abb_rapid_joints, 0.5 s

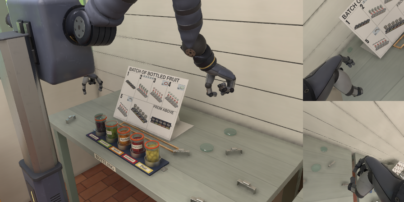R joints -9 132 -39 131 16 -26 126, 370 -471 321, 0 0 -100, 91 -42 0, 6, tips 18 32 106, 18 62 108, 6 43 74, -10 40 66, -21 39 59. L joints 64 86 -116 119 4 -25 77, 367 365 142, 0 1 -100, -97 23 0, 75, tips 15 -2 124, 23 -92 126, 7 -91 125, -10 -40 66, -21 -39 60. Torso joints 920. Base. Camera -391 -964 700, 62 68 -40, 72 -69 -6
T_ROB_R: MoveAbsJ [-9.2,131.5,-38.9,131.1,15.7,-25.6,126.3], vmax, fine, tool0;
T_ROB_R: g_MoveTo 5.9;
T_ROB_R: Set_thumb [17.8,31.9,106.2];
T_ROB_R: Set_index [17.9,62.3,108.3];
T_ROB_R: Set_middle [6.3,43.3,74.3];
T_ROB_R: Set_ring [-9.8,40.5,66.3];
T_ROB_R: Set_little [-21.1,39.4,59.1];
T_ROB_L: MoveAbsJ [64.4,85.6,-116.2,118.9,4.3,-25.4,77.4], vmax, fine, tool0;
T_ROB_L: g_MoveTo 74.9;
T_ROB_L: Set_thumb [14.8,-1.7,124.4];
T_ROB_L: Set_index [23.4,-91.7,125.5];
T_ROB_L: Set_middle [6.6,-91.4,125.0];
T_ROB_L: Set_ring [-9.5,-40.3,66.1];
T_ROB_L: Set_little [-21.5,-39.3,59.7];
Set_torso [920.1];
Set_base [0.0,0.0,0.0];

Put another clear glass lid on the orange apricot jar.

T_ROB_R: MoveAbsJ [-9.3,131.5,-38.9,131.0,15.7,-25.6,126.3], vmax, fine, tool0;
T_ROB_R: g_MoveTo 6.1;
T_ROB_R: Set_thumb [17.9,32.0,106.2];
T_ROB_R: Set_index [18.0,62.5,108.2];
T_ROB_R: Set_middle [6.3,43.4,74.5];
T_ROB_R: Set_ring [-9.8,40.4,65.6];
T_ROB_R: Set_little [-21.8,39.5,58.6];
T_ROB_L: MoveAbsJ [70.8,74.7,-118.6,96.1,18.0,-18.9,78.8], vmax, fine, tool0;
T_ROB_L: g_MoveTo 75.0;
T_ROB_L: Set_thumb [14.8,-1.5,124.3];
T_ROB_L: Set_index [23.2,-91.6,125.5];
T_ROB_L: Set_middle [6.5,-91.6,125.0];
T_ROB_L: Set_ring [-9.6,-40.3,65.5];
T_ROB_L: Set_little [-21.6,-39.4,59.2];
Set_base [0.1,0.0,0.0];
